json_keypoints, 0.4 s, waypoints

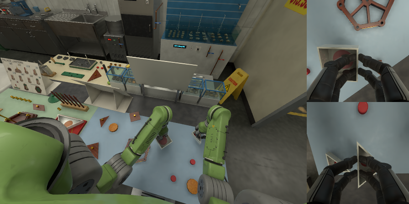R 434 -224 964, 0 0 -100, 0 100 0, 0, tips 18 -6 145, 18 7 146, -18 7 146, -18 -6 146. L 373 38 966, 0 0 -100, 70 71 0, 0, tips 19 5 145, 18 -7 146, -18 -7 146, -18 6 146. Base. Camera 106 12 1659, 59 15 -79, 24 -97 0
{"right": {"points": [433.9, -223.4, 1084.0, 433.6, -233.9, 964.1, 433.6, -213.9, 964.0], "thumb": [18.5, -5.6, 145.1], "index": [18.4, 6.8, 146.0], "middle": [-18.4, 6.7, 145.8], "ring": [-18.4, -5.7, 146.0]}, "left": {"points": [372.9, 36.9, 1086.2, 379.9, 44.6, 966.2, 365.9, 30.4, 966.1], "thumb": [18.5, 5.2, 145.3], "index": [18.4, -7.2, 146.0], "middle": [-18.4, -7.0, 146.0], "ring": [-18.4, 5.5, 145.5]}, "base": [0.0, 0.0, 0.000]}

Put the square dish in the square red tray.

{"right": {"points": [433.4, -221.5, 1084.8, 433.2, -232.2, 964.9, 433.2, -212.2, 964.7], "thumb": [18.5, 22.3, 126.3], "index": [18.4, -36.0, 111.8], "middle": [-18.4, -34.2, 114.0], "ring": [-18.4, 36.2, 113.0]}, "left": {"points": [372.6, 39.0, 1086.6, 379.6, 46.2, 966.6, 365.5, 32.0, 966.6], "thumb": [18.5, -23.3, 125.7], "index": [18.4, 34.3, 113.8], "middle": [-18.4, 35.3, 112.8], "ring": [-18.4, -34.3, 113.7]}, "base": [-10.2, 58.4, 0.002]}
